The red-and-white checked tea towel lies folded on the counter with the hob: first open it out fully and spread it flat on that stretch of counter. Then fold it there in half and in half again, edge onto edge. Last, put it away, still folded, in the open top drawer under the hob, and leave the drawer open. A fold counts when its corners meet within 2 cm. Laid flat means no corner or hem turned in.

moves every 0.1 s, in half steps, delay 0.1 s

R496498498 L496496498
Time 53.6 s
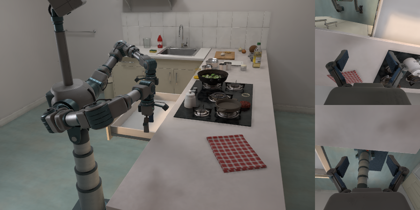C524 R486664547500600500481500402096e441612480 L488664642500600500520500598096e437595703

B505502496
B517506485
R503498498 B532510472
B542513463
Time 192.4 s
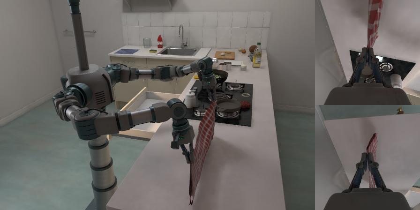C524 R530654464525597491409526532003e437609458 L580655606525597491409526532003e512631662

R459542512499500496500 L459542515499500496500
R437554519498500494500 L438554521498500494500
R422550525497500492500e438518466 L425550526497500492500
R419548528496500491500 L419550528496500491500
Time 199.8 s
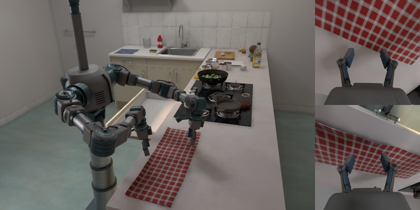C524 R484695545517598498507500600070e449634468 L541695554481598502507500600070e511645624

R514510567501536494500 L481510437500536503500
R514512567501538494500 L479510438498536501500
R512510561499536496500 L482510441498534501500
R506504538500522497500 L487506465500522500500
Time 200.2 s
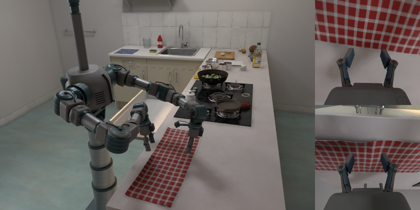C524 R487697557519598494531500595070e460640482 L538698542480598506530500595070e506643607

R502498513
hold
L497496502
R498504501e500496500 L497504502
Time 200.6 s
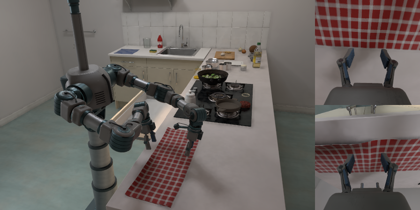C524 R487698558520598493534500594070e460641484 L537698541481598507533500594070e506642605

R506540498 L493540500
R512574496 L490574500
R512574496 L490572500
R506554498 L493550500
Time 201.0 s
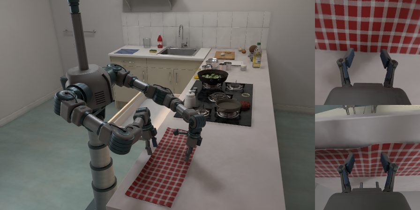C524 R490710558519598493534500594070e459646485 L536711540480598507533500594070e503647603

R502538499 L496536501
R498528501 L497528502
R498514501 L497514502
hold
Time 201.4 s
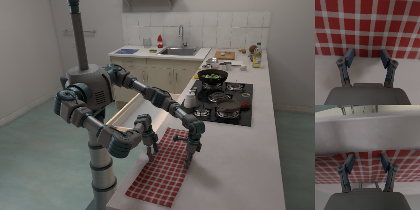C524 R490715558520598494534499594071e458649485 L536716540481598507533500594071e501649601

R498508501
hold
R498508501498500501490 L495508504500500500490
R500506500498500501490 L495508504498500501490
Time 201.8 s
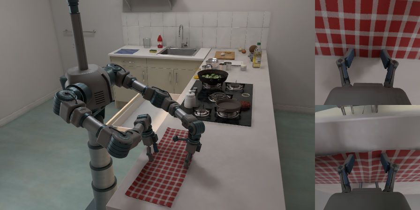C524 R490715558520598494534499594064e458649485 L536716540482598507533500594067e501649601

R499506498498500501490 L496506505500500503490
R498508497498500501490 L498508504501498502490
R498508497498500501490 L497506502501498502490
R499508496498500501490 L496508505501500502490
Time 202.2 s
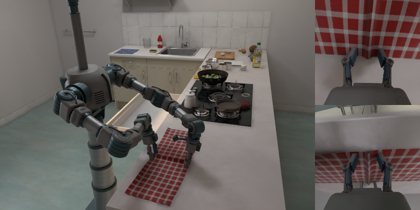C524 R490715558520598494533498594051e458649485 L536715540481598506533500594052e501648601

R500508497498500501490 L496508505500500503490
R499510498497500502490 L496510505500500503490
R498510497497500502490 L498510504501500502490
R499512496497500502490 L497512502501500502490
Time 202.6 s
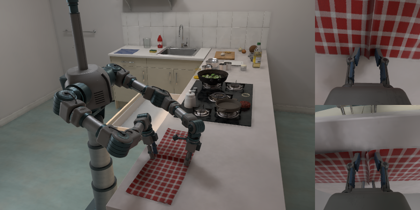C524 R490714558520598494533498594034e458649485 L536715540481598507533500594034e502648601

R499512496498500501490 L495512504501498502490
R498514497497500500490 L498512504501498502490
R498514497496500501490 L498512504501500502490
R498514497497500502490 L498512504501500502490
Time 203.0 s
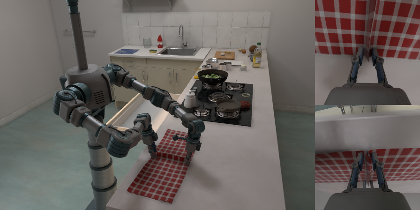C524 R490714558521598494533499594018e458649485 L536715540481598506533500594018e501648601

R499514496498500501491 L496512505501500502491
R499510496498500501493 L496508505501500502493
R499504496497500502495 L496504505
R499500496 L498500504
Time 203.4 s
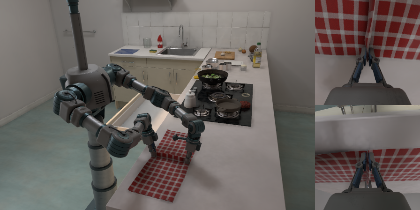C524 R490714558520598494533499594004e458648485 L536715540481598507533500594005e502648602

R499498498 L495496504
L495496504
hold
hold
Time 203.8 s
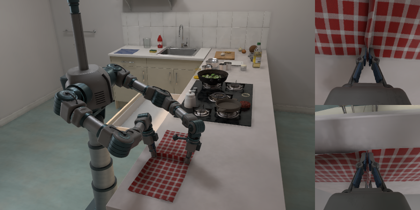C524 R490714558520598493533500594004e458648485 L536715540480598507533500594005e502648602

R497466500e505478494 L497464502e502496506
R497432500e510462490 L498432504
R498418501e510456490 L498418504
R498420501 L496420505
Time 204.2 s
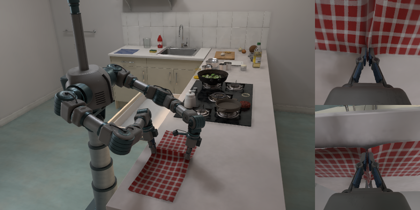C524 R490701557520598493533500594004e460642484 L536701540481598507533500594005e505646605

R499420498 L498420504
R499420498500500500500 L499418506
R502412499 L501410504500498500500
R502402499499498498500 L502402503499496498500
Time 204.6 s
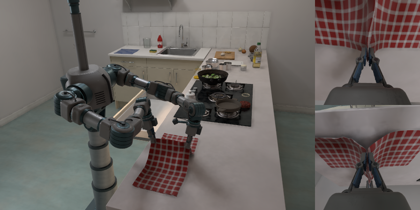C524 R491686557520598493533500594004e461633483 L536686541481598507532500595005e508638608

R500396497499496498500 L502396503499496498500e513428501
R502396496499496498500 L501396504499496498500e514408502
R506396491499496498500 L505394506499496498500e507410500
R509400486498494497500e491424487 L509398508499494498500e500422497
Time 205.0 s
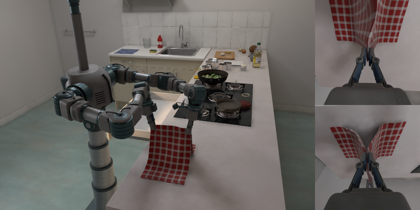C524 R491663555522597493530500595004e462620482 L538664541483598505530500596005e511621609

R513410481496486495500e483416483 L514408512498486497500e498436504
R515422477496478495500e479438481 L515422514496478495500
R514434472495472494500 L516434515495470494500
R517442470494468492500 L516442515494466495500
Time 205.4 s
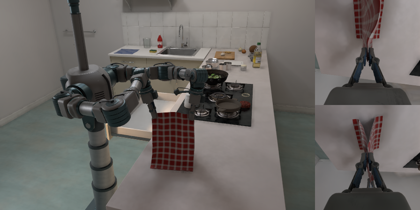C524 R495647550527596494515501599004e457606477 L541647544486599500515502599005e511610612

R521450465492466493500 L517450517494466495500
R524454462492464493500 L521454519492466493500
R532460462492464493500 L527458517494466492500
R537464463492466493500 L532466516492466493500
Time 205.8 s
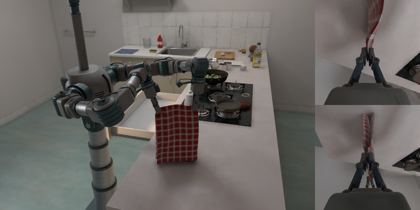C524 R501637542533594498489506599004e452604472 L547637547492599492489507599005e512605618

R543470461492466493500 L535472514492466493500
R549476462490466493500 L537478513491466494500
R556482461487468492500 L533484508488466494500
R560486463486468491500 L532488506485468493500
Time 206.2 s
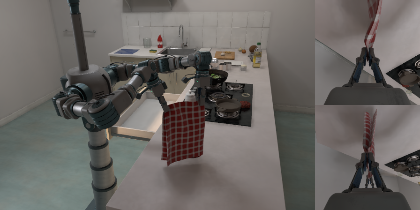C524 R513632532538593500462516591004e449604469 L556633549500599483462516591005e512603621

R566490464486468491500 L533490508484468492500
R573492464484468492500 L533490508484468492500
R578496465484468492500 L535492507484468492500
R580498466484468492500 L538496504484468492500
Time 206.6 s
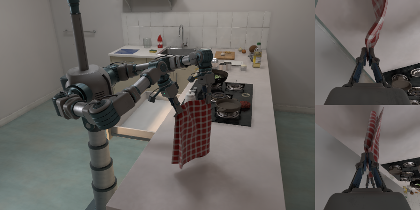C524 R530631523542591499443527577004e451605470 L564631549511596473443528577005e514604626

R580498464484468492500 L541498505487468492500
R580498464486468491500 L541496505485468493500
R579498462485468489500 L540496503484468492500
R578498465485468489500 L540496503484468492500
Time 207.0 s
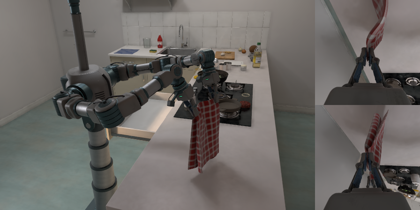C524 R548631515547588501428538558004e455606474 L574632550523592467428539557005e514606628

R578498465486468491500 L541496505486468491500
R578500465484468492500 L542496506484468492500
R580500464483468490500 L542498504484468492500
R574498468486470491500 L538498504487470492500
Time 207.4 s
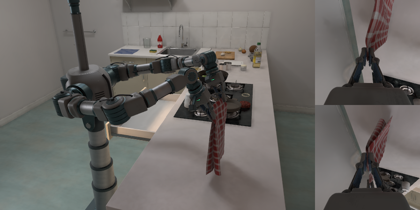C524 R566631506551586503419547535004e461606483 L584632550536586464419548534005e514607629

R543496481490482493500 L521498502491482494500
R512496496 L504496502496494498500
hold
R493496500500500497500
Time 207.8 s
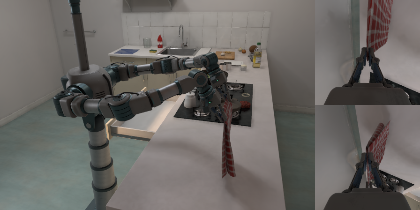C524 R570631505553585503418550529004e464606487 L586632550539585464418550528005e515607629

hold
hold
hold
hold
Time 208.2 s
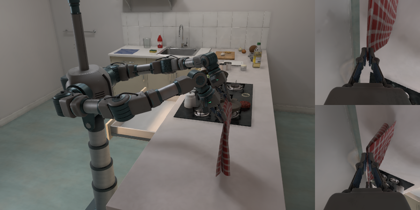C524 R570631505553584504419550529004e464606486 L586632550539585464418550528005e515607629

hold
hold
hold
hold
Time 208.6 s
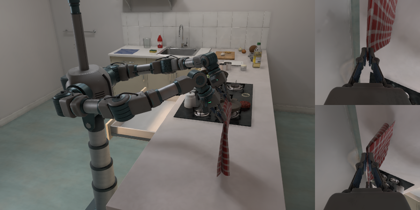C524 R569631505553584504419550529004e464606486 L586632550539585464418550528005e515607629

hold
hold
hold
hold
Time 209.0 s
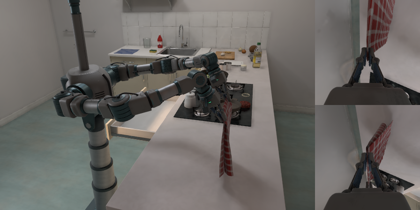C524 R569631505553584504419550529004e464606486 L586632550539585464418550528005e515607629

hold
hold
hold
hold
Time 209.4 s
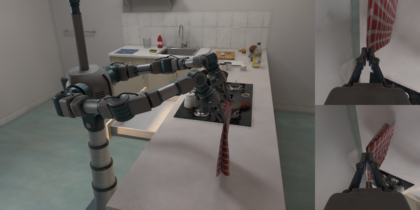C524 R570631505553584504419550529004e464606486 L586632550539585464418550528005e515607629

hold
hold
hold
hold
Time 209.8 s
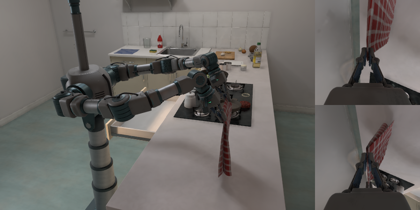C524 R570631505553584504419550529004e464606486 L586632550539585464418550528005e515607629

hold
hold
hold
hold
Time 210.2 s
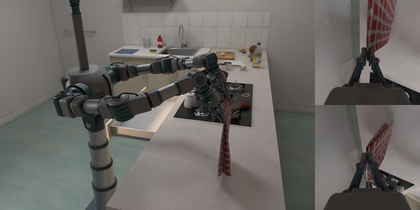C524 R570631505553584504419550529004e464606486 L586632550539585464418550528005e515607629

hold
hold
hold
hold
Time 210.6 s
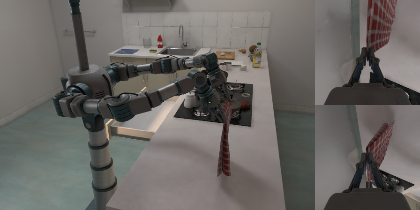C524 R570631505553584504419550529004e464606486 L586632550539585464418550528005e515607629

hold
hold
R479528508501500504500 L480528507502500503500
R459560515503500510500 L459560512503500508500
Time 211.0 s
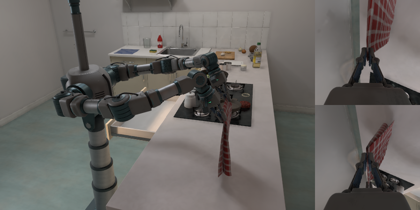C524 R568633505552585504418549529004e463607485 L585634551538585465418549529005e515608631

R438568521503500510500 L437568522503500510500
R422558525504500509500 L420558526503500510500
R413556530504500509500 L411556528503500510500
R413558530503500508500 L413558527502500509500
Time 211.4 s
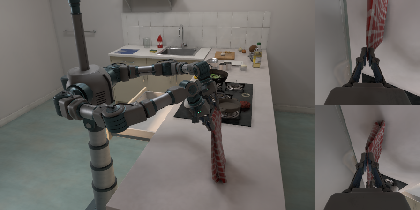C524 R551649511546589506415543530004e456615474 L567650557532589467414542529005e516616644

R419564528503498508500 L419566528503500508500
R425570526503498508500 L423570524503502508500
R427572526503500508500 L425572523503502508500
R426572524503500508500e473532477 L426572524502500506500
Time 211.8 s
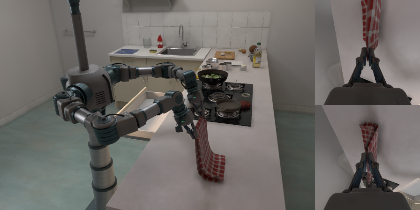C524 R537663516543590507413539531004e448622466 L553663561529590468413539530005e514624655

R426572524502500506500e476528481 L426572524502500506500
R427572526502500506500 L425572523500500507500
R427574526502500506500 L428574523500500507500
R428574523502500506500 L429574522502500506500
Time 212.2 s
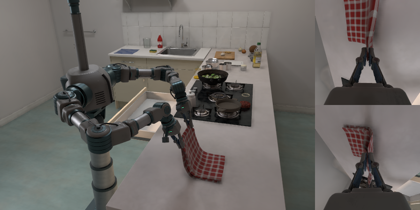C524 R520681522539592509412535532004e442629461 L536682567525592469411535530005e512632663

R427572526502498506500 L428572523502500506500
R426572524502498506500 L426572524502500506500
R426570524502500506500 L426570524502502506500
R426566524502500506500 L426566524502502506500
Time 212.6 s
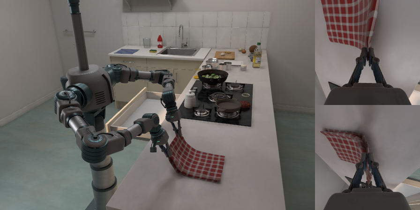C524 R506695527536593510410531532004e437637459 L522696572522593470410531531005e508640668

R435554523502500506500 L434554521502500506500
R443544520502500506500 L441544518
R444536519 L446536517502500503500
R444532519501500504500 L444532519502500506500
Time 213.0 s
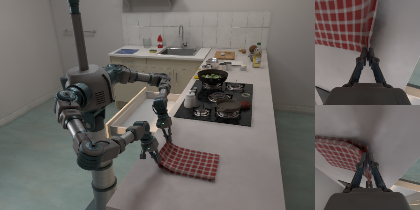C524 R492707532532594511409527532004e433644459 L508707577518594471409527531005e505647671

R443528520502500506500e490514500 L441528518502500506500
R444524519502500506500 L444524519502500506500
R464514512 L464514512
hold
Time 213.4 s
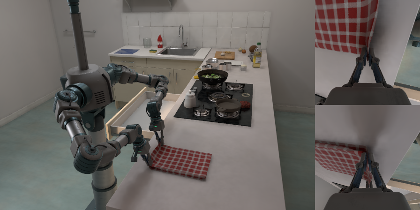C524 R483711535530595512409524533004e430647459 L499712580516595472408525532005e503650673

hold
hold
hold
R491496504500500500513 L491496504500500500512
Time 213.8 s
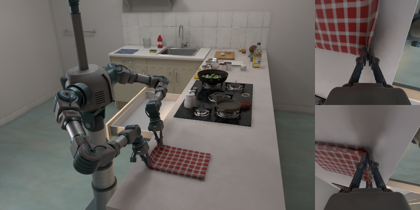C524 R483711535529595512409524533004e430647459 L499712580515595472408524532005e503650673

R482494506500500500530 L482496506500500500529
R478492507 L478494507
R478492507500500500532 L478492507500500500533
R479494508 L479492508
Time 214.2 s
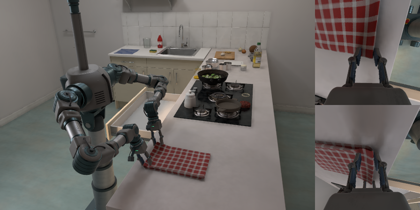C524 R479710537529595512409524533043e429648458 L495711581515595472408524531044e502651674

R480490507 L480488507
R490464500502500506500 L492466506502500506500
R504440492503500510500 L505442504504500509500e517460500
R519436489501500502500 L522438499501500502500
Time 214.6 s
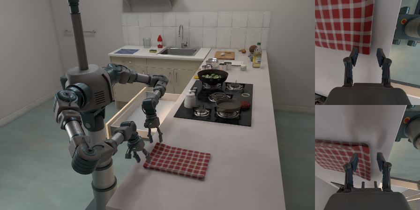C524 R478702536526596513408520533051e430644457 L495703583512596474407521532051e503647675

R531446485497500490500 L534446492497500490500
R540454483493500480500 L542454486494500482500
R542460486492500479500 L542460486492500479500
R528474491495500486500 L528474491494500485500
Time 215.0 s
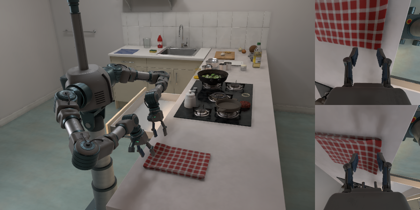C524 R486694533536593509411532532051e430639456 L503695580523593470410532531051e505642675

hold
R500498500499500498500
hold
hold
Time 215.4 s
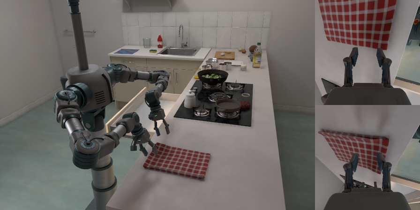C524 R487693533538592508411534531051e431639456 L504694580525592469411534530051e505642675

hold
hold
L497496500
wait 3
R489522505505500514500e504502502 L486522498505500514500
R482546509510500527500e508508507 L476546498511500529500
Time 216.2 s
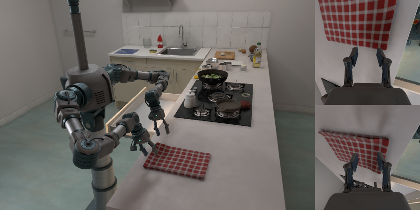C524 R486697533532594511409527532051e431639457 L502697579518594471409527531051e505642674

R480554510512500533500 L473556497513500535500
R480552510512500533500 L476550498509500533500
R483544507509500526500 L480542500506500525500
R488534507506500515500 L484536499505500516500
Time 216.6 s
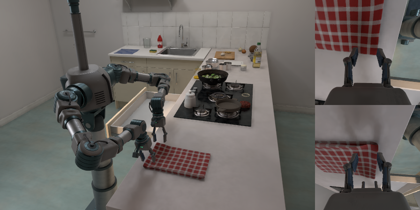C524 R483707535513598517406506534051e433643459 L498707579499598478406506532051e505647670

R491530504503500508500 L490530500
R494528502 L494528499501500502500
R497528500 L497528500
R497526500 L498526501
